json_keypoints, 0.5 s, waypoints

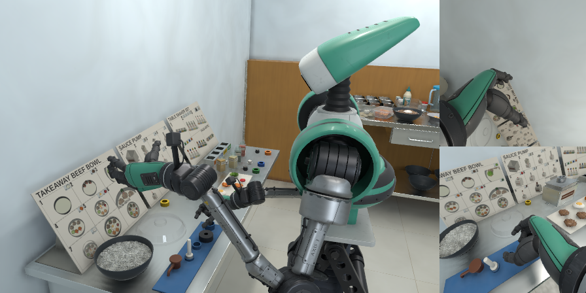R 401 -51 113, 55 48 -68, 66 -75 0, 30, tips 15 16 125, 15 77 126, 7 44 74, -10 40 66, -21 39 59. L 478 248 471, 56 -83 10, -81 -51 28, 96, tips 15 12 123, 21 -106 124, 4 -106 125, -13 -107 122, -28 -104 102. Base. Camera 83 987 797, 22 -91 -35, -97 -24 1
{"right": {"points": [334.7, -108.6, 194.6, 384.8, -32.3, 112.9, 417.5, -69.5, 113.2], "thumb": [15.3, 16.0, 124.5], "index": [15.1, 77.5, 125.9], "middle": [6.5, 43.6, 73.7], "ring": [-9.9, 40.2, 65.8], "little": [-21.4, 39.0, 59.2]}, "left": {"points": [410.9, 346.9, 459.6, 430.6, 218.1, 487.6, 524.6, 277.6, 454.7], "thumb": [15.1, 12.0, 123.1], "index": [21.1, -105.7, 124.2], "middle": [4.0, -106.2, 125.3], "ring": [-12.6, -106.9, 121.5], "little": [-28.1, -104.4, 102.2]}, "base": [0.0, 0.0, 0.000]}

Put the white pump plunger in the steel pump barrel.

{"right": {"points": [336.5, -54.2, 166.8, 381.7, 25.6, 85.5, 416.6, -9.8, 85.3], "thumb": [15.4, 15.6, 124.5], "index": [15.1, 78.1, 125.9], "middle": [6.5, 43.1, 73.1], "ring": [-10.0, 40.2, 65.9], "little": [-21.2, 39.0, 59.2]}, "left": {"points": [411.1, 346.9, 459.6, 430.8, 218.1, 487.6, 524.8, 277.5, 454.7]}, "base": [-0.1, 0.0, 0.000]}
